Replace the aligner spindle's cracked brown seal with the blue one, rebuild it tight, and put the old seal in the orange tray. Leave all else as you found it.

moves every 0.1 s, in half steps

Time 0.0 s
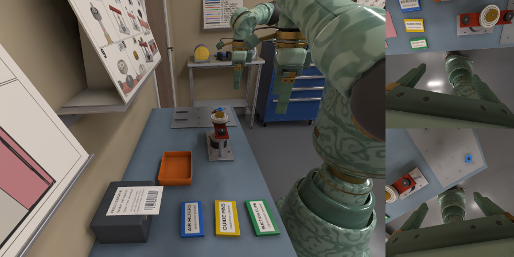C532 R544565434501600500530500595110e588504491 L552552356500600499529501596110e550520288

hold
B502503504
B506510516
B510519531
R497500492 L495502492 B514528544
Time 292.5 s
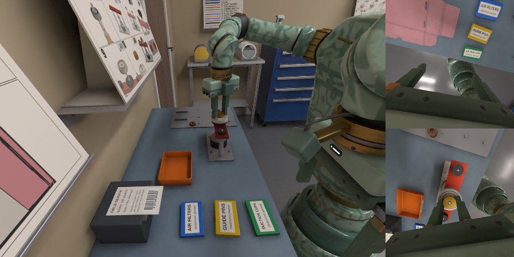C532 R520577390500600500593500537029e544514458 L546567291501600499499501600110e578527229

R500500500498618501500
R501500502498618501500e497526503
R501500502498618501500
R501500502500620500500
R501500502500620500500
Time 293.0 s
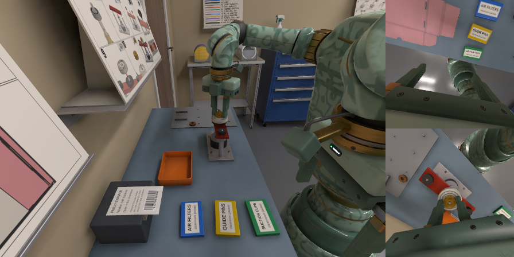C532 R520577390500600500575500433029e543519458 L546567291501600499499501600110e578527229

R501500502500620500500
R501500502500618500500
R501500502498618501500
R502500499498614501500
R502500499498602501500
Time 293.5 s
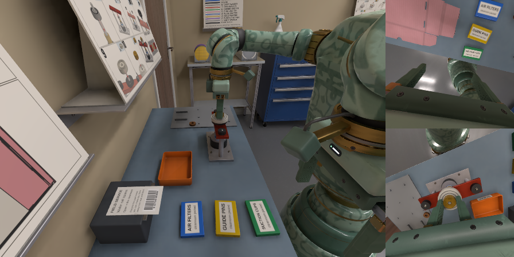C532 R520577390500600500478500402030e543525459 L546567291501600499499501600110e578527229

R502500499500592500500
R500500500500584500500
R500500500500584500500
R500500500498584501500
R502500499498576501500
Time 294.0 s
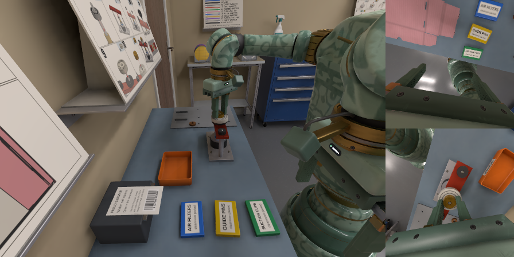C532 R520577390500600500417500445030e542530458 L546567291501600499499501600110e578527229

R502500499500548500500
R500500500500520500500
hold
hold
R500500500500502500515
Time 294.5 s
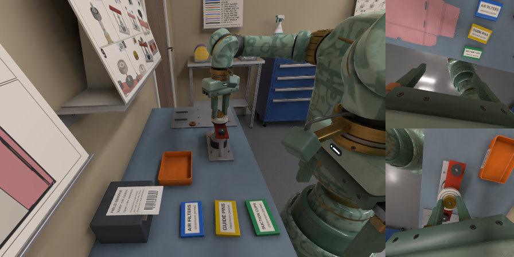C532 R520577390500600500410500457034e542532458 L546567291500600499499501600110e578527229

R500500500500502500511
hold
hold
R503494501
R503490501
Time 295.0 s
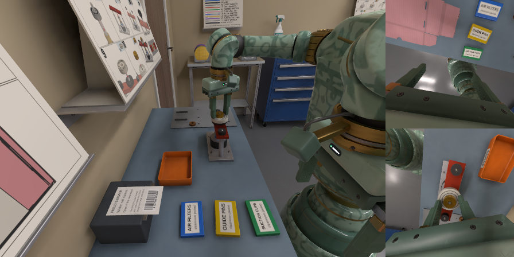C532 R520577390500600500409500458040e542531458 L546567291501600499499501600110e578527229

R500482500
R500474500
R494474513500480500500
R481484533500444500500
R463502560500414500505
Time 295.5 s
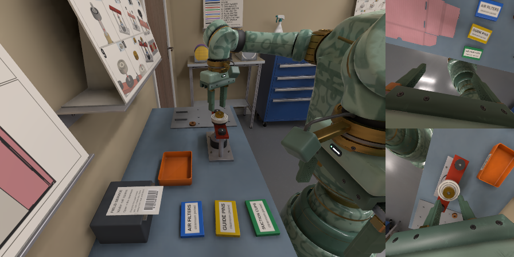C532 R517572395500600500424500435041e543527460 L546567291500600499499501600110e578527229

R452524579500398500500
R445540590500390500500
R442550592501386502500
R443560589501386502500
R448566585501388502500
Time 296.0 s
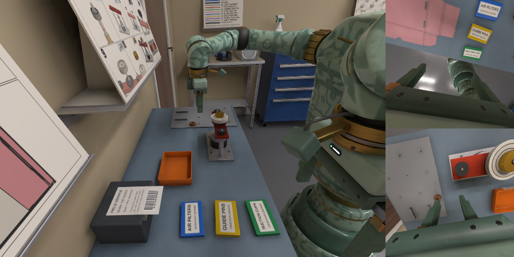C532 R502585419501600500516500401045e551526471 L546567291500600499499501600110e578527229

R456564573501392502503
R466560556501400502500
R478548537501412502495
R490536517501422502500
R496522506501444502500
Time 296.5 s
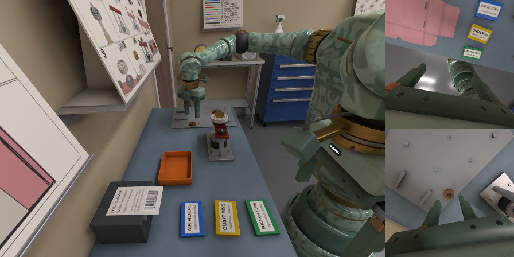C532 R496599430500600500584499445043e552530472 L546567291501600499499501600110e578527229

R501510502501472502500
hold
R500500500
R500500500500500500500
hold
hold
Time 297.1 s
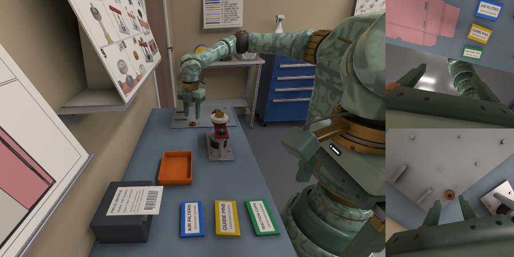C532 R495600430500600500588500452043e552530472 L546567291501600499499501600110e578527229

R500518500
R500538500
R500540500
R500530500
R502520499
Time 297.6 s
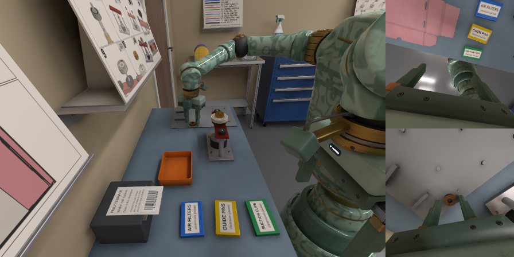C532 R495608430500600500588500452043e552534471 L546567291501600499499501600110e578527229

R500512500
hold
R500502500502500499476
hold
hold
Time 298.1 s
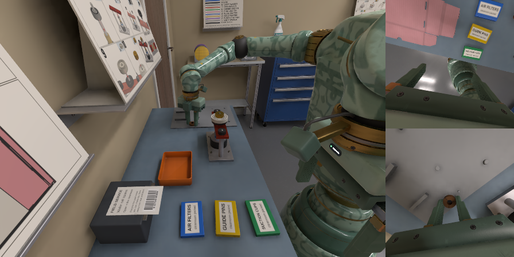C532 R495609430500600501588500452029e551535471 L546567291501600499499501600110e578527229

R503498501
R503496501
R501484502
R500472496
R497462477498494501500
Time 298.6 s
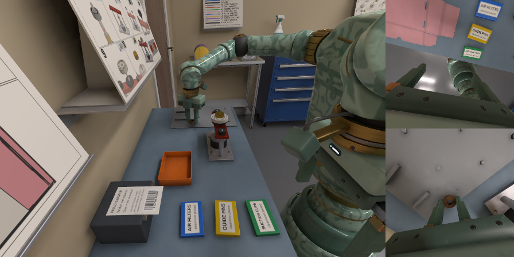C532 R495605429500600500588500452029e551533471 L546567291501600499499501600110e578527229

R492460454500488500500
R486466422500482500500
R481474398500478500500
R480484385500474500500
R479488381500474500500
